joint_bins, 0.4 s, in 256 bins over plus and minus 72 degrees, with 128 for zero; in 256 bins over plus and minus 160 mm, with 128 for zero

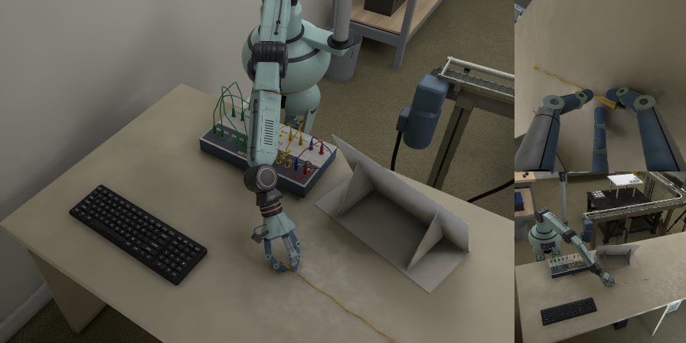R joints -27 87 36 56 26 100, 667 468 19, 33 61 -72, -36 -62 -69, 24, tips 0 -21 147, 18 9 146, -18 9 146. Torso joints 313. Base. Camera 1334 813 1147, -58 -39 -71, -56 83 0

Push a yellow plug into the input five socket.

128 135 117 121 130 135 46 128 128 128 127 129 128 128 128 128 128 128 128 128
